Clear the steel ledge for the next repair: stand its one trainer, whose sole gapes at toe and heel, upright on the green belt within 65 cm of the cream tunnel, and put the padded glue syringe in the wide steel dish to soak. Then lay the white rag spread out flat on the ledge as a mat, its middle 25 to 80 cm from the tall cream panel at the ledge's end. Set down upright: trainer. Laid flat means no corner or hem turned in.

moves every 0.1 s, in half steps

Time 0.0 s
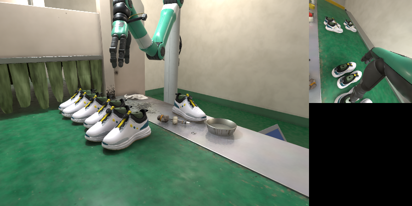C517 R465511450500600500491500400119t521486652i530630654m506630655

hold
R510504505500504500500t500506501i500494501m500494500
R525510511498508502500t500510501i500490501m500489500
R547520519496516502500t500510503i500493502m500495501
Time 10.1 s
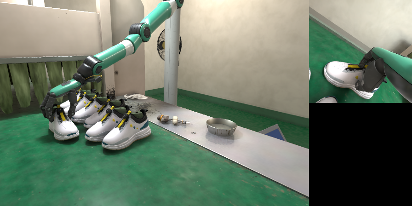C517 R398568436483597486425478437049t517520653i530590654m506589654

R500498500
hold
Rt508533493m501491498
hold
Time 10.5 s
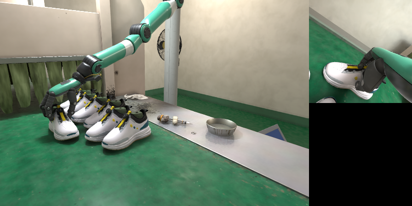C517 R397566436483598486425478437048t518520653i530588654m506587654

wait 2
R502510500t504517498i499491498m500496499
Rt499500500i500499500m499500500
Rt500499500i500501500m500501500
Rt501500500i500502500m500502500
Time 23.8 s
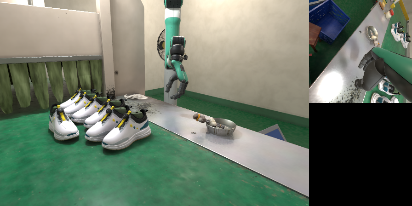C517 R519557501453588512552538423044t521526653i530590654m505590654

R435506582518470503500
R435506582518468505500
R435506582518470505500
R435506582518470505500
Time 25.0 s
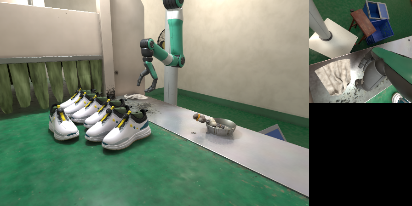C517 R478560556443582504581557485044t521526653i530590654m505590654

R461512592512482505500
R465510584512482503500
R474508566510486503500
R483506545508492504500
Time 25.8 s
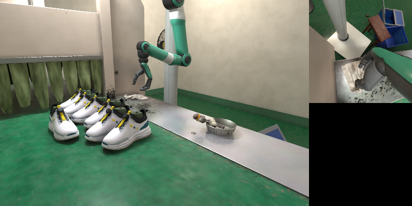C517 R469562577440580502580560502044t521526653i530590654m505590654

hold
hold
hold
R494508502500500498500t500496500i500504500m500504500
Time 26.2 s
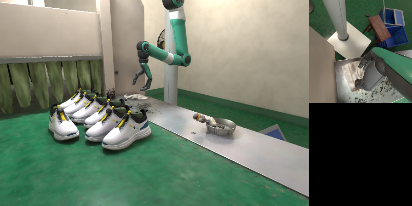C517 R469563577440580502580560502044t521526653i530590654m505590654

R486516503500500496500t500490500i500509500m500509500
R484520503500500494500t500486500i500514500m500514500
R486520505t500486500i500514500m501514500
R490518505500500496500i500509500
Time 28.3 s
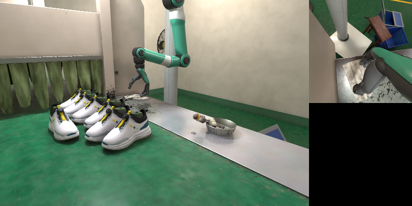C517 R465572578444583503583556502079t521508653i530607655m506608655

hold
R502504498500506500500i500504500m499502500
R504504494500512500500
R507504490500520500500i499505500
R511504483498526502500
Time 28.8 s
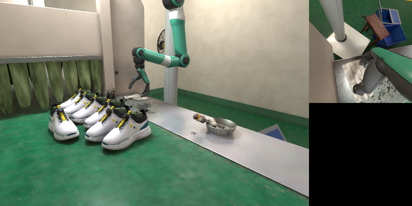C517 R466572577445583508583555495079t521508653i530607655m506608654

R513504475498532502500
R516506469500536500500i500506499
R520506463500536500500
R524504459500536500500
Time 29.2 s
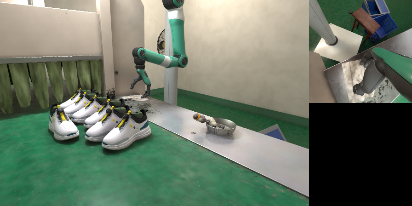C517 R470572571449583522579556474079t521508653i529607654m506608654

R525504454498536500500i500507500
R525504452498536500500
R527504454498536500500
R527504452498536502500m500502501
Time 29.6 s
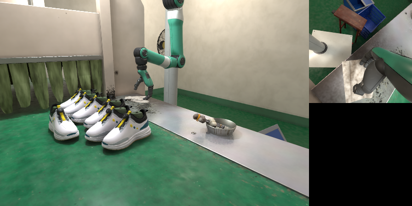C517 R476572561456583535568556453080t521508653i530608654m506608654

R527504452500536502500
R527504452500536500500
R529504454498536500500
R531504454498536500500
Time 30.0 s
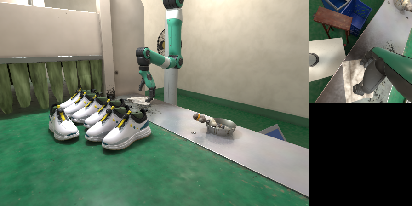C517 R483572551467583546553556436080t521508653i530608655m506608655

R531504452498536500500i501506500
R531504452500536500500m501502500
R533504452500538500500
R533504452500538500500
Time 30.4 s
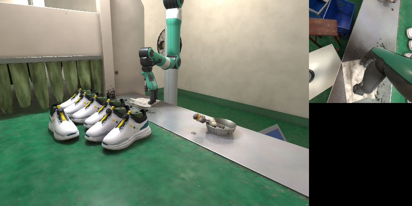C517 R489572542479583552536556426080t521508653i530608655m506609655

R535504452500536498500m500501499
R535504452498536498500
R537504452498536500500
R539504452500536500500
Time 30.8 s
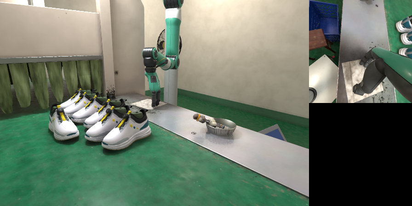C517 R499572530496583556511556418080t521508653i530608655m506609654

R539504452500536500500m499500500
R539504454500538500500i500506499m499499500
R541504452500538500500
R543504451500536500500
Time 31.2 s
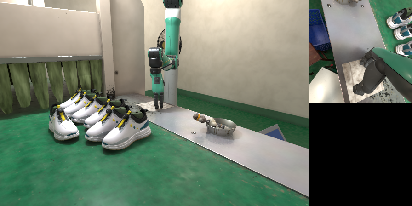C517 R508572519511583555488556418080t521508653i530608654m505609654

R545504453500536498500
R547504455500536498500
R550504457500536500500i500506500
R552504459500536500500
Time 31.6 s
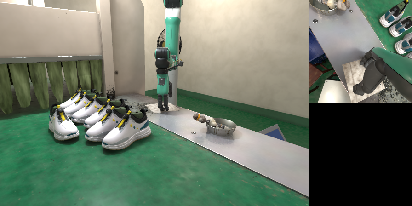C517 R519572509525583549466556424080t521508653i529608654m505609654

R554504463500536498500
R556506465500538498500i501506500
R558506469500538498500
R561504474502536498500
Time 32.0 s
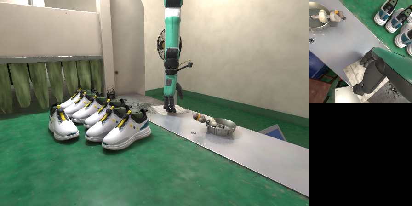C517 R531572500538583540446555436080t521508653i529609655m505609654

R561506482502536498500
R559506489502536498500
R556506495502536498500i502505500
R552506499502536498500
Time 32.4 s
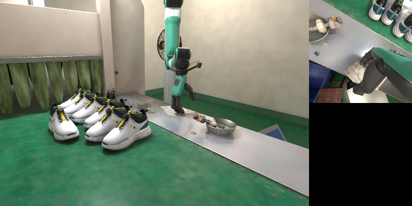C517 R544572497547584528431555453081t521508653i530610655m505609654

R544506501502536498500
R538506504502536496500i501503500
R534508506502536496500
R528508506502534498500
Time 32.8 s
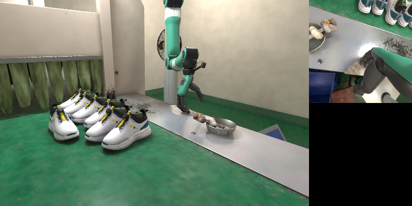C517 R553572496553584513420555474081t521508653i531610655m505609654

R522506505502532498500i500502500
R518508503502528496500i499502500
R512508503502522496500
R508506504504514498500
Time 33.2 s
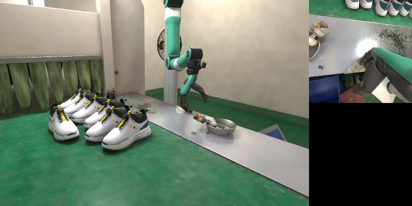C517 R557572496555584501417555491080t521508653i530608655m505609654

hold
R502506502502502496500i499503499
hold
hold
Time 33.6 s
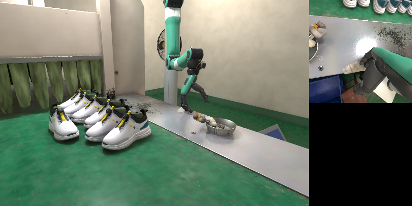C517 R557572496556583500417555493080t521508653i530608654m505608654

Ri500503500
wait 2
Rm501500501
hold
Ri500503501
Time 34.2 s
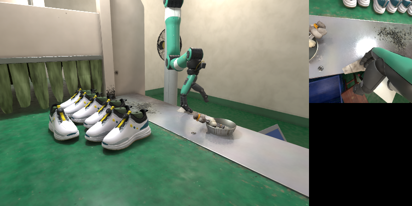C517 R557572496556583500417556493080t521508653i530608654m506608655

hold
hold
hold
hold
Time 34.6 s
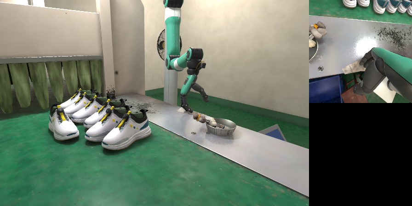C517 R557572496556583500417555494080t521508653i530608655m506608655

hold
Ri500504499m499501500
hold
hold
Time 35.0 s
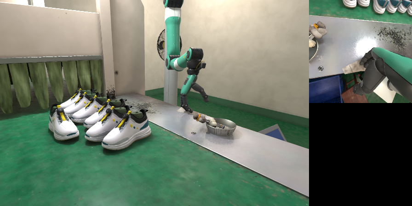C517 R557572496556583500417555494080t521508653i530608654m506608655

hold
Ri500504500
hold
hold
Rm500501499
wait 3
R500506502
R496506498502502498500m500500501
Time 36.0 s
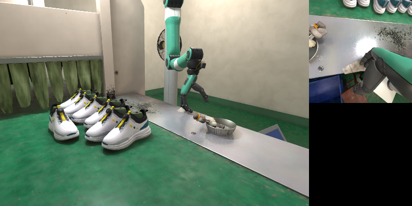C517 R557572496556583500417556493080t521508653i530608654m505609654

R488508493504504498500
R477506483502508498500i501505500
R469506476500512498500
R462506468500514498500i501507500
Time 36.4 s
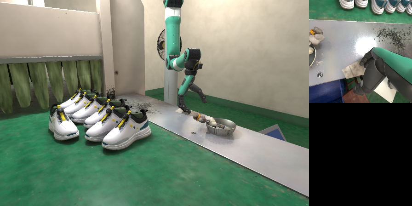C517 R553572492556583497417556499078t521508653i530606655m506607654

R456506463502516500500
R452506461502518500500i501508500m501503500
R452506461500518500500i501509500
R454508463500518500500
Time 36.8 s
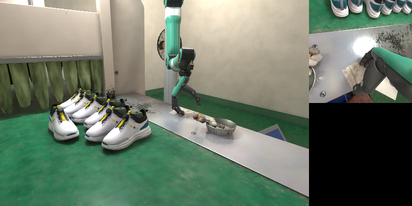C517 R543572483555583491418556509079t521508653i530606655m506608654

R454508463500518500500i501509499
R452506461500516498500i501510499
R452506463500514498500i501511499
R452508463m500502500
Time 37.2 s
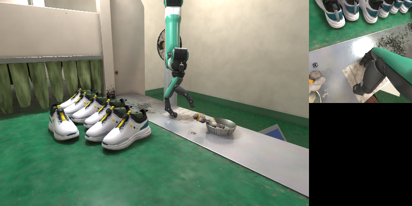C517 R532572474554583485420556519079t521508653i530607655m506608654

R454508467
R460508472m499502500
R469508478i500511499
R479508485m499502501
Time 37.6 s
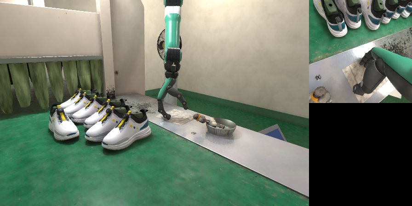C517 R524572468554583484420556520080t521508653i530607655m506609654

R485508491
hold
R498508500m500501500
Rm501501500
Ri502510499
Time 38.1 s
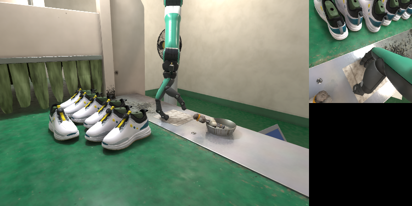C517 R522572466554583484420556520080t521508653i529609654m506609655

R500506502t500498500i502512499m501503500
R500492502t500492500i502518498m500510500
R500476502500500494500t500487500i501521498m500517499
R500460504497500484500t500487500i501522496m500513499
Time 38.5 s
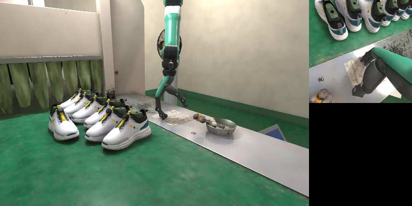C517 R522568466556581483421558520107t521498653i531628653m506622654

R500448504495500476500i499505500m500505500
R498448504492498470500i499494502
R498452504492498466500i499489503
R498452504494498464500m500499500
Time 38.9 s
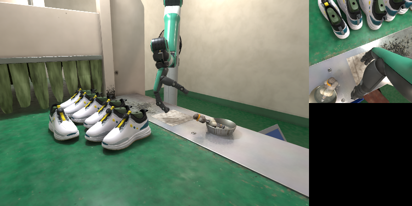C517 R523556467573565480437576516112t521492653i530625654m506624655

R500452504494498464500
R500454504492498466500
R500458504494498470500
R500468502495498476500
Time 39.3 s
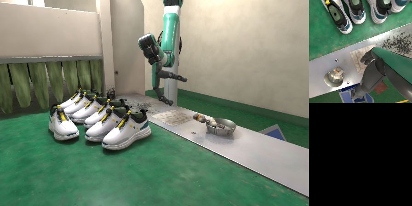C517 R523546468586545478456589511111t521492653i530624654m506623654

R498478502497500484500
R498488500500500492500
hold
hold
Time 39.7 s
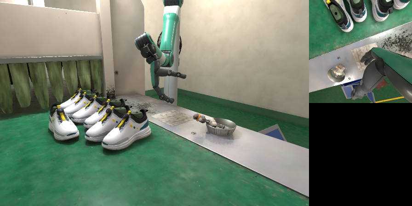C517 R523543468589540478461591510111t521492653i530624654m506623654

hold
hold
hold
hold
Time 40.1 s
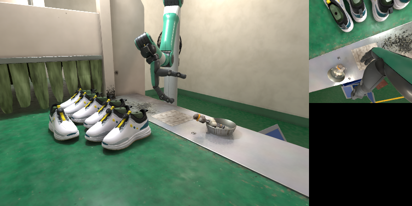C517 R523543468589540478461591510111t521492653i530624654m506623654

hold
hold
hold
hold
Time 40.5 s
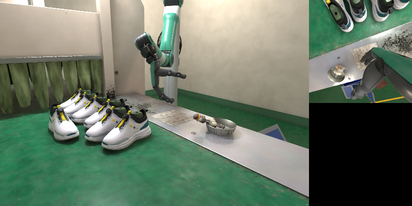C517 R523543468589540478461591510111t521492653i530624654m506623654

done
